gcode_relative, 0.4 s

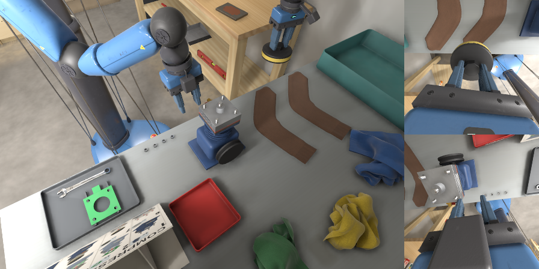R 567 -89 1100, 15 4 -99, -46 -88 -10, 40. L 688 298 1108, 0 0 -100, -60 -80 0, 36. Base. Camera 827 -452 1589, -29 49 -82, 86 51 0

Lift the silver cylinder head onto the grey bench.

T1 G91 G1 X56.9 Y41.1 Z13.7 A-1.8 B7.2 C-0.3 S45.0
T2 G91 G1 X0.0 Y0.0 Z0.0 A0.0 B0.0 C0.0 S0.0
